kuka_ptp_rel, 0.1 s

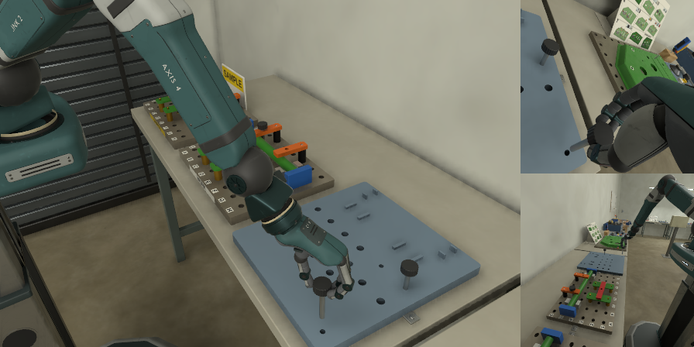R joints 58 49 101 -8 0, 390 -505 991, 0 0 -100, 53 -85 0, 25, tips 15 27 124, 24 67 125, 6 66 125. Torso joints 814. Base. Camera 73 -874 1529, 42 73 -54, 84 -53 -6

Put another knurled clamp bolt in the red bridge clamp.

PTP_REL {A1 -0.94, A2 -1.43, A3 2.20, A4 -0.85, A5 0.18}
GRIP(9.6)
SET_thumb({thumb_x 0.0, thumb_y 1.1, thumb_z -1.1})
SET_index({index_x 0.8, index_y -2.1, index_z 0.1})
SET_middle({middle_x 0.1, middle_y -2.0, middle_z -0.9})
